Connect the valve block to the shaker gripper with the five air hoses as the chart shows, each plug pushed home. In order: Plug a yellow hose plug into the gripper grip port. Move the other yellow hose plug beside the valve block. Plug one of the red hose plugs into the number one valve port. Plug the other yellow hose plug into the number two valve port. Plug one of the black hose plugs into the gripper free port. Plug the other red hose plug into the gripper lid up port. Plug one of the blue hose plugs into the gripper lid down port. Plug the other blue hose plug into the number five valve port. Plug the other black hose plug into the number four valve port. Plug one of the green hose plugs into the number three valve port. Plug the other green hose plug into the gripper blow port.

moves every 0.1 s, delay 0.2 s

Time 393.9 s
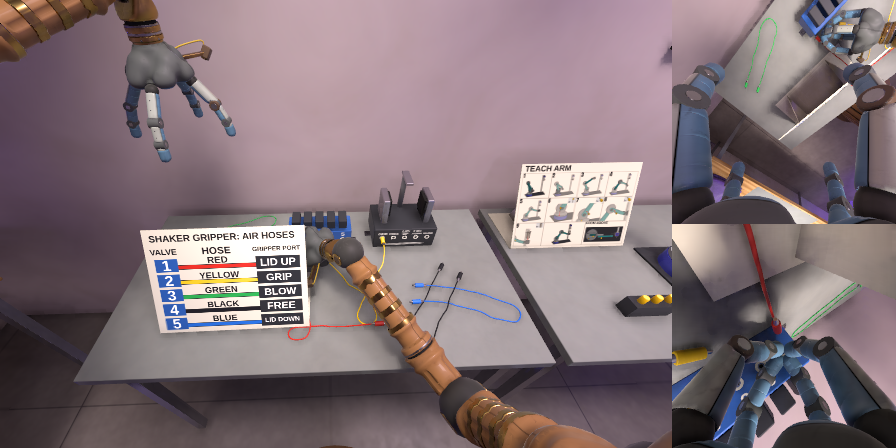C544 R471678414445556562465417544004t500486676i513500676m500510675r488499675e570668290 L411574411500600500600500503196t500610679i610500679m500390679r390500679e369532319

hold
hold
hold
hold
R501499499499498499500i499500500m500499500r501500500
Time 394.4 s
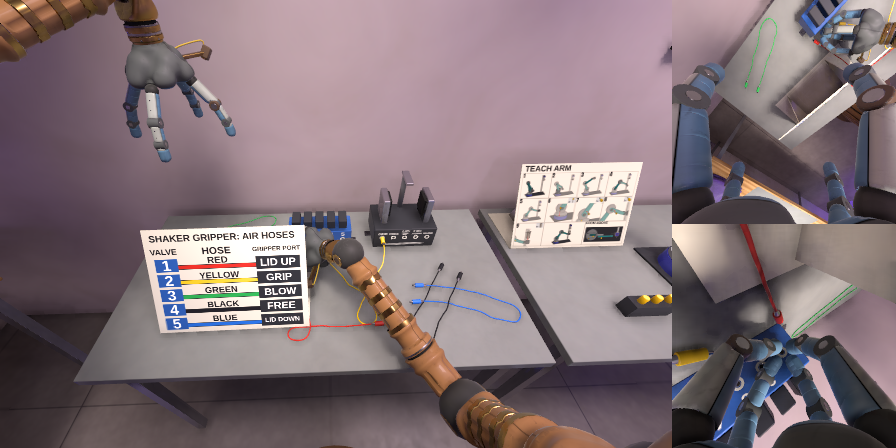C544 R471678414445556562465417544015t500483678i517500679m500518679r482500679e570668290 L411574411500600500600500503196t500610679i610500679m500390679r390500679e369532319

R500498498497496498500t500502499i497500498m500497498r503500498
R500499497495495498500t500507496i489500494m500489494r511500494
R499500496494493497500t500501500i497500499m500497499r503500499
R499500496494492496500t500506497i491500495m500491495r509500495
R499500495494492496500t500511494i483500490m500483490r516500490
